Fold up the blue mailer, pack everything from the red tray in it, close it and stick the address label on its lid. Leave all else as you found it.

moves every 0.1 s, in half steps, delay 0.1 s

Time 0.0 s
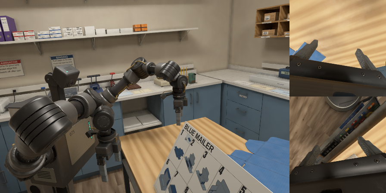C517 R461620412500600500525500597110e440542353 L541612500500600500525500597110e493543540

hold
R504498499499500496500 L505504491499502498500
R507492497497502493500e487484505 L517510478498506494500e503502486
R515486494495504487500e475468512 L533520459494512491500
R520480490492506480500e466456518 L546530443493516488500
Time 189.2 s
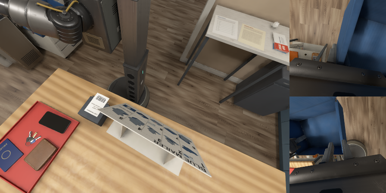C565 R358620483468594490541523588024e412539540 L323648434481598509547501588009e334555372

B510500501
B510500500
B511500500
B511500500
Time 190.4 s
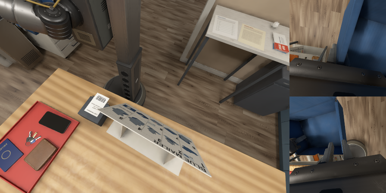C565 R346620488468594490541523588024e400539545 L311648439481598509547501588009e321555377

B509500500
R500500500 B508500500
B508500500
B507500500
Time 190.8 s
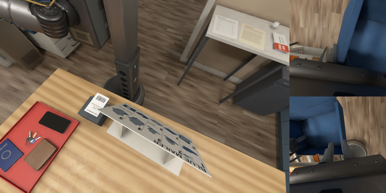C565 R342620490468594490541523588024e396539547 L307648440481598509547501588009e318555378

B506500500
B505500500
B505500500
B504500500
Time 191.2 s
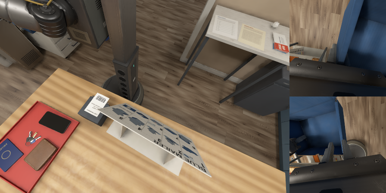C565 R340620491468594490541523588024e394539548 L305648441481598509547501588009e315555379

hold
B501500500
hold
hold
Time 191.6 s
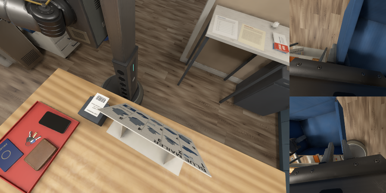C565 R339621491468594490541523588024e393539548 L304648442481598509547501588009e314555380

hold
hold
hold
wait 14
B502500494
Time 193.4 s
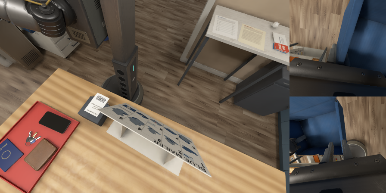C565 R339620491468594490541523588024e393539548 L304648442481598509547501588009e314555380

B506500482
B512500464
R501500503 L500500504 B519499444
R502500505 B527499424
